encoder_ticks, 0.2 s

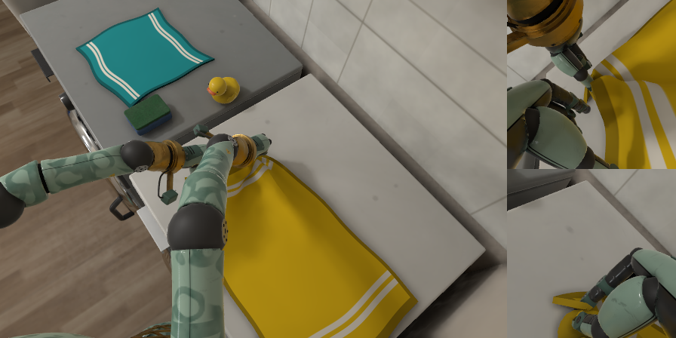R joints 110 -13 -7 58 -35 -32 87, 563 -181 15, 7 6 -100, 69 -72 1, 0, tips 12 24 104, 15 35 102, 5 38 53. L joints 86 2 77 58 88 30 -162, 505 -96 23, 2 -21 -98, -72 68 -16, 55, tips 13 6 105, 13 -85 105, 5 -37 62. Torso joints 658. Camera 191 -200 710, 44 2 -90, 15 -99 6
3302,1902,1966,2711,1650,1688,3036,0,12,24,104,15,35,102,5,38,53,3029,2074,2929,2706,3052,2395,202,55,13,6,105,13,-85,105,5,-37,62,658

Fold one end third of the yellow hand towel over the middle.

3299,1901,1965,2710,1649,1689,3037,0,17,58,87,23,7,80,5,38,53,3029,2074,2929,2704,3053,2395,200,55,13,6,105,13,-85,105,5,-37,62,658
